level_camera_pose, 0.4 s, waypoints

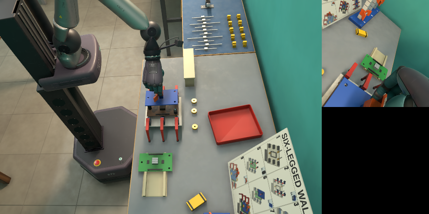R -95 796 643, 0 100 0, -4 0 -100, 7, tips 15 30 124, 16 60 126, 7 45 63, -10 42 56, -22 41 51. Base. Camera 972, -9 81 58, 99 12 0
R476699411500600500496500400007t500500500i500500500m500500500r500500500l500500500 B500500500

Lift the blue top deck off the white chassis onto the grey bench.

R477700434500600499497499400000t501512497i502487496r500501500l501499500 B500501500
